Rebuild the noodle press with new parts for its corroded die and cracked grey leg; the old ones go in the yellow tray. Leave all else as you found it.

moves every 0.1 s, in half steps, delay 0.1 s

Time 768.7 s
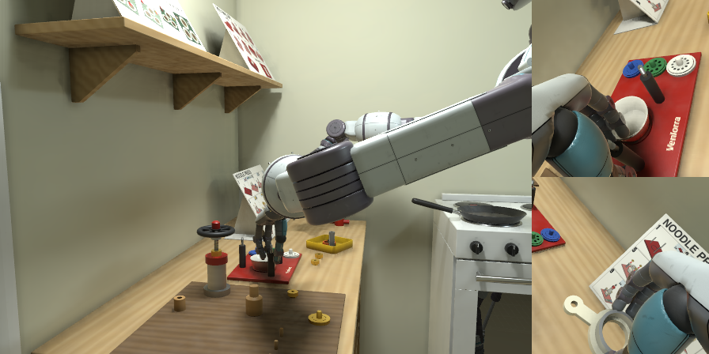C507 R546565690500600500402500481054t521519653i534592655m510596655e670504647 L503596562500600499552499414037t521471653i533413654m509414654e525525426

R475498443500496500500 L500478500
R470498432500494500500 L499472498
R466498425500494500500t502518497 L500468500502502499500
R468500424500494500500 L500468500m500499500
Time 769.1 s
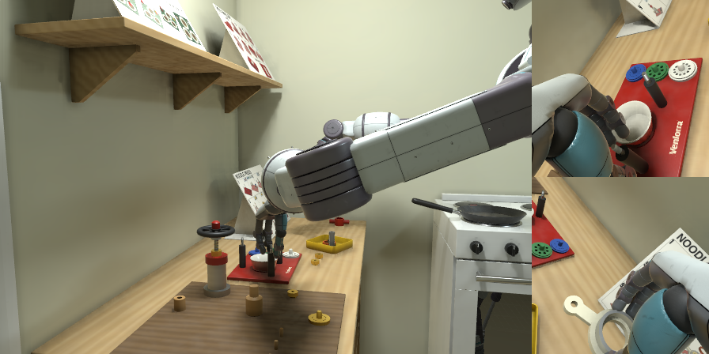C507 R540564676500600500403500477054t521520653i534592655m510596655e670504646 L503590562500600499551499414037t521471653i533413654m509414654e524523425

R471498425498494501500e493498499 L502470499
R472498427498494501500e491496500 L502472495
R470496428500494500500 L503474492
R469502426500494500500 L504482487500500500500
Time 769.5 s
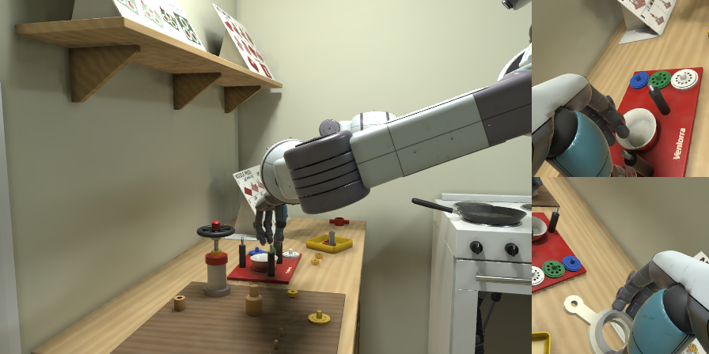C507 R534565660500600500404500473054t521520653i534592655m510596655e668504646 L504585561501600500551499414037t521471653i533413654m509413654e524520423

R467498427498494501500 L502482486501498502500
R470500428498494501500 L503486483500496500500
R471500425500494500500 L506490481500496500500
R472500427500494500500e474502498 L507492478500496500500e498492479
